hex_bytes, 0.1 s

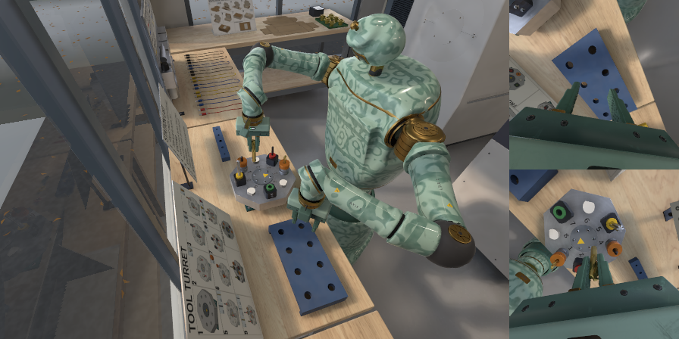R -19 598 674, -1 100 0, -100 -1 6, 13. L 135 662 397, -1 100 0, 88 0 -47, 52. Base. Camera 1621, -2 73 69, 100 3 0

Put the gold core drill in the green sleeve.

8FD74D7F8800800800FFF800800800800800800878800800800
